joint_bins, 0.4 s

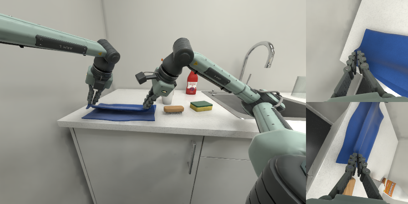R joints 92 79 -53 134 -95 94 -12, 471 -296 65, 64 1 -77, 70 -43 58, 3. L joints 126 -11 -109 63 -86 84 -126, 655 -125 71, 60 21 -77, -15 -92 -36, 4. Torso joints 230. Camera 140 -59 222, 73 -60 -34, -63 -77 0

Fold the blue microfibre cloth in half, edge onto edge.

120 134 125 142 122 120 137 0 126 130 122 146 123 127 141 15 128
